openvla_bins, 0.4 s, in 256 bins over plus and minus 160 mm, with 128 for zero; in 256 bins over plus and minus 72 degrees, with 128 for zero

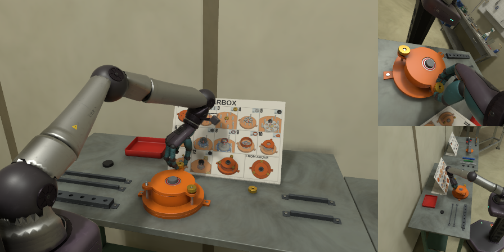R -32 131 1031, 2 93 37, -85 21 -48, 25, tips 15 25 125, 24 64 126, 6 66 125, -10 40 66, -21 39 60. Base. Camera 586, -1 -93 -36

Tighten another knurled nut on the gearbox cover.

128 129 128 129 204 158 20 129 140 126 127 127 127 127 123 127 128 128 126 128 128 126 128 128 128
